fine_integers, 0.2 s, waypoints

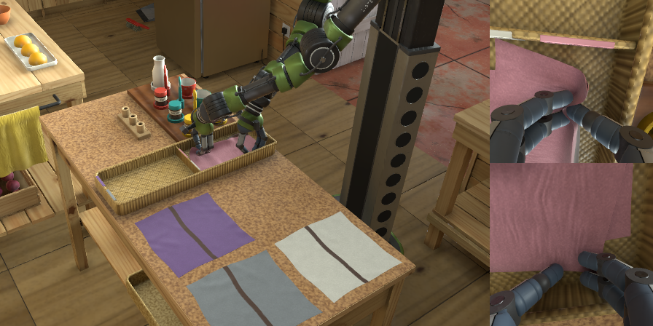R 426 50 26, -8 9 -99, -97 -26 5, 15, tips 0 -17 146, 12 15 147, -12 16 147. L 591 -4 30, 6 -9 -99, 26 -96 10, 0, tips 0 4 141, 12 -7 144, -12 -7 144. Base. Camera 1007 1490 1183, -28 -74 -61, -94 34 3
42553,5025,2630,-24660,19039,1782,1542,0,-1699,14567,1152,1541,14679,-1151,1564,14667,59085,-447,2992,30205,4073,725,0,0,399,14131,1152,-710,14414,-1151,-710,14428,0,0,0

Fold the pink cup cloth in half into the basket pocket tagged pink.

42607,5092,2043,-24661,19038,1771,4141,0,-3000,14581,1152,2865,14675,-1151,2885,14660,59060,-469,2986,30208,4073,722,25,0,-770,13522,1152,233,13971,-1152,384,13927,21,-42,-2
